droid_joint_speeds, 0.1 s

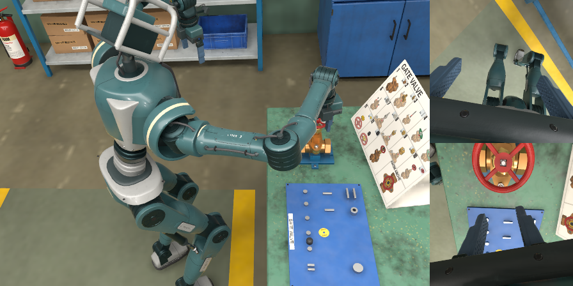R joints 109 60 -106 93 -81 90 -37, 480 -345 190, 0 0 -100, 94 -35 0, 42. L joints 111 48 -79 126 -63 102 -98, 314 161 287, 0 0 -100, 0 -100 0, 110. Torso joints 372. Base. Camera -250 -1054 1196, 31 62 -72, 84 -53 -9

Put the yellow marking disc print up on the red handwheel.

[-0.11, 0.57, -0.04, 0.29, -0.21, -0.09, -0.97, 0.62, 0.00, 0.00, 0.00, 0.00, 0.00, 0.00, 0.00, 0.00, 0.000, 0.000, 0.000, 0.00]
